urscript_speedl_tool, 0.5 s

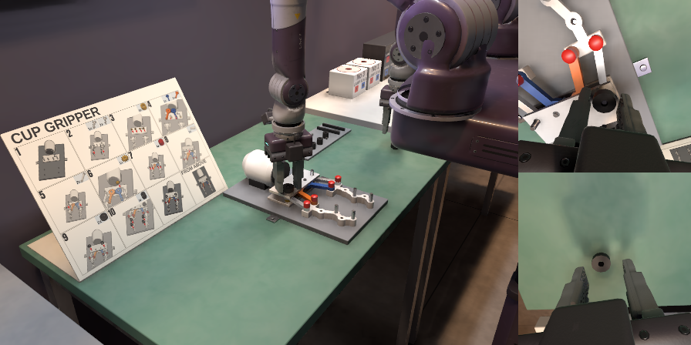R 376 511 1201, 0 100 1, -88 0 48, 43. L 53 507 893, 0 100 0, -95 0 -30, 34. Base. Camera 571, -1 47 88, 100 2 0

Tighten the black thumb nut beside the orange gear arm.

speedl(in_tool([0.000, 0.000, 0.000, 0.00, 0.00, 0.00]), a=5) # right
rq_move(137) # right
speedl(in_tool([0.001, 0.000, 0.004, 0.00, 0.00, -0.26]), a=5) # left
rq_move(164) # left
set_base([0.000, 0.000, 0.000])
